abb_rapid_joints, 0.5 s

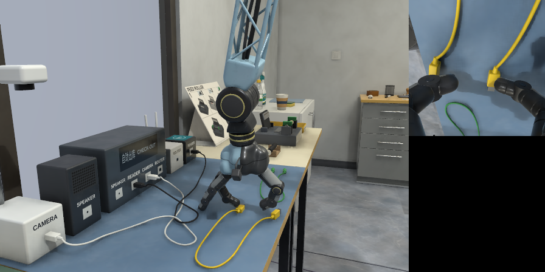R joints -3 54 -18 115 10 17 -3, 583 -164 23, -11 -19 -98, 97 -25 -6, 50, tips 0 -38 162, 30 116 164, 0 35 163, -30 119 162. Torso joints 604. Camera 603 678 382, 11 -97 -21, -99 -11 -1
MoveAbsJ [-3.5,54.3,-17.7,115.2,9.8,16.8,-2.8], vmax, fine, tool0;
g_MoveTo 49.7;
Set_thumb [0.0,-38.3,162.3];
Set_index [30.3,115.7,163.9];
Set_middle [0.0,34.7,163.5];
Set_ring [-30.3,118.6,162.0];
Set_torso [603.7];

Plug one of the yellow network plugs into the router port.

MoveAbsJ [-6.5,55.2,-20.0,115.3,10.0,15.0,-0.8], vmax, fine, tool0;
g_MoveTo 48.0;
Set_thumb [0.0,-36.8,160.6];
Set_index [30.3,116.2,163.6];
Set_middle [0.0,33.7,161.3];
Set_ring [-30.3,115.6,164.6];
